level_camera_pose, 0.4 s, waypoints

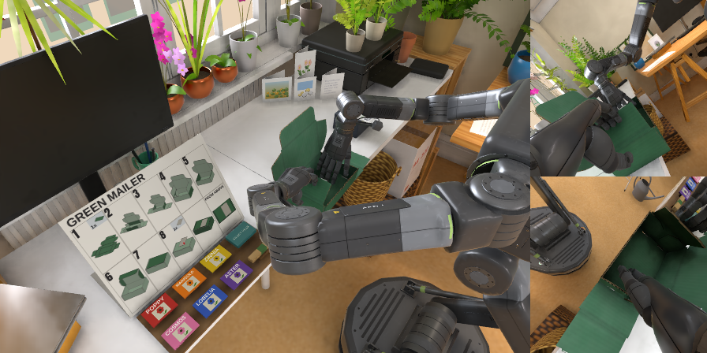R 261 829 941, 29 87 39, -54 49 -69, 30, tips 56 104 74, 27 143 97, 4 154 102, -18 145 97, -40 123 85. L 108 775 739, 32 87 39, -54 50 -68, 55, tips 15 -12 124, 21 -82 125, 4 -82 125, -12 -82 122, -27 -84 109. Base. Camera 1609, -1 69 72, 100 2 0
R565707485529587539446549431030t500500500i500500500m500500500r500500500l500500500 L527694435532587539446550432055t500500500i500500500m500500500r500500500l500500500 B500500500

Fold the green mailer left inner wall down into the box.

R566709486533585542448553433027t501500500m499494506r499500500 L529695437532587539446550432055i500499500
